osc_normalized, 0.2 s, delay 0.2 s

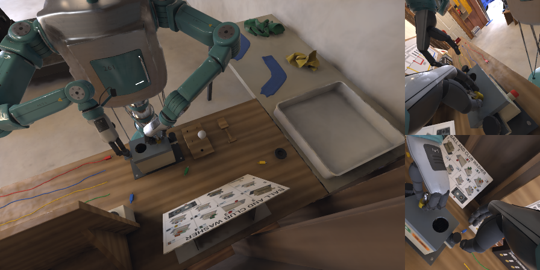R 421 -100 234, 0 0 -100, 99 12 0, 46, tips 15 16 124, 24 77 125, 7 78 126. L 420 38 176, 0 -1 -100, 0 100 -1, 18, tips 15 -28 124, 24 -62 126, 6 -62 125. Base. Camera 852 53 863, -47 21 -86, 40 92 0

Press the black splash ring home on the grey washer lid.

[0.000, 0.000, 0.000, 0.000, 0.000, 0.000, 0.03, 0.000, 0.000, 0.000, 0.000, 0.000, 0.000, 0.000, 0.000, 0.000, 0.034, 0.138, 0.154, 0.004, 0.036, 0.098, 0.35, 0.000, 0.021, 0.000, 0.000, -0.021, 0.000, 0.000, -0.024, 0.000, 0.000, 0.000, 0.000]
